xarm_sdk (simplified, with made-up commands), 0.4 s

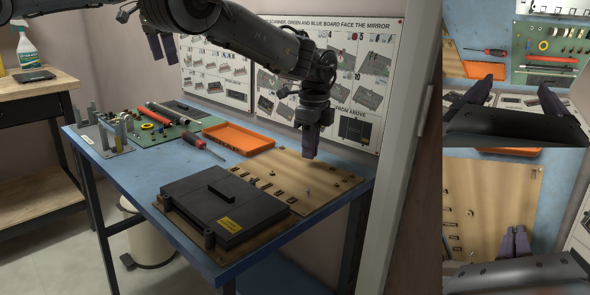R 465 -239 36, 0 0 -100, 97 25 0, 8. L 323 170 235, 19 -2 -98, 12 99 0, 94. Base. Camera -147 -679 385, 56 72 -41, 78 -62 -3
right.set_servo_cartesian([465.0, -238.9, 35.5, 179.8, 0.1, 104.6])
right.set_gripper_position(76)
left.set_servo_cartesian([323.4, 170.0, 235.2, 180.0, 11.0, 173.0])
left.set_gripper_position(850)
base.move(0.0, 0.0, 0.0)

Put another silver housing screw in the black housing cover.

right.set_servo_cartesian([445.0, -235.7, 81.4, 179.9, 0.1, 104.6])
right.set_gripper_position(67)
